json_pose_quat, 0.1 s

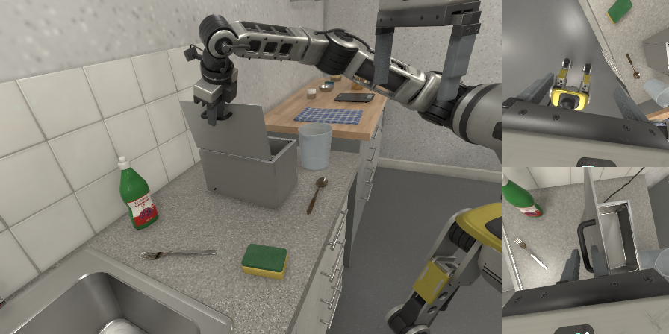R 588 -380 302, 11 -46 -88, -71 -65 26, 21. L 339 -41 402, 0 0 -100, 0 -100 0, 110. Camera 654 280 504, -18 -86 -48, -96 27 -11
{"right": {"position": [0.588, -0.380, 0.302], "rotation": [0.201, 0.899, -0.364, 0.141], "gripper": 0.021}, "left": {"position": [0.339, -0.041, 0.402], "rotation": [0.001, 1.000, 0.000, 0.000], "gripper": 0.110}}

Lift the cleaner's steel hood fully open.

{"right": {"rotation": [0.200, 0.900, -0.361, 0.139]}}
